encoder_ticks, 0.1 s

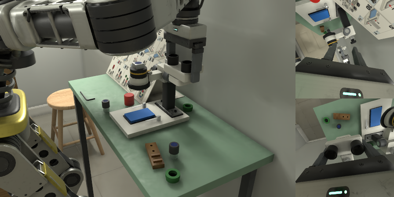R joints 103 62 -93 108 98 -97 -139, 417 -288 241, 0 -1 -100, -8 100 -1, 96. L joints 84 64 -98 131 -105 16 -34, 394 47 231, 35 -84 -41, 82 7 57, 50. Torso joints 407. Base. Camera 78 -847 484, 36 82 -44, 92 -40 -1
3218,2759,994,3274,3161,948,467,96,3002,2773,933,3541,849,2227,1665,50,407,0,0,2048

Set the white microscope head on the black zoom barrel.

3233,2727,1013,3298,3187,929,525,86,3002,2774,932,3542,850,2226,1664,50,407,0,0,2048
